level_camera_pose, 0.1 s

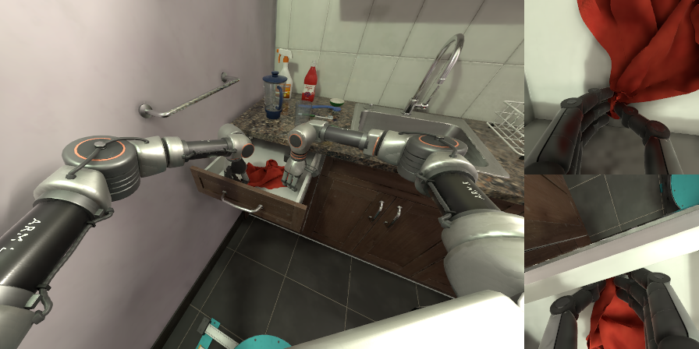R 135 547 527, 0 100 0, -65 0 -76, 10, tips 0 -17 145, 23 13 146, 0 11 147, -23 13 146. L -105 547 526, 0 100 1, 92 0 -38, 4, tips 0 13 145, 23 -7 147, 0 -9 147, -23 -9 147. Base. Head -12 43. Camera 612, 0 68 73, 100 0 0
R534637382500600500435500424010t500500500i500500500m500500500r500500500 L474637381500600501592500462004t500500500i500500500m500500500r500500500 B500500500 E500500

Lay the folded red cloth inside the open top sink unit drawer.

R534637382500600500435500424001t500505500i500496500m500495500r500496500 L474637381500600500592500462000t500497501i500506500m500505500r500506500 E501500
